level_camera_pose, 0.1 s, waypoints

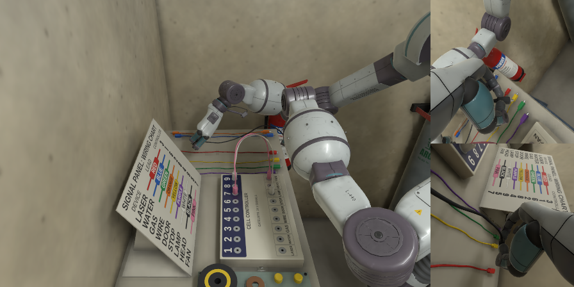R -105 672 996, -58 79 21, -35 -1 -94, 0, tips 24 43 133, 31 71 136, 9 55 80. L 233 605 891, -24 97 9, -36 0 -93, 0, tips 23 -43 133, 27 -72 136, 9 -56 78. Base. Camera 761, -2 56 83, 100 3 0
R474668499442579521465499406000t500500500i500500500m500500500 L558651473476597509464500407000t500500500i500500500m500500500 B500500500

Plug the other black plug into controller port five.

R474666498450583522459500409001t502516492i499484491m500501498 L560651470474596510464500407000t504482491i504518489m500501501
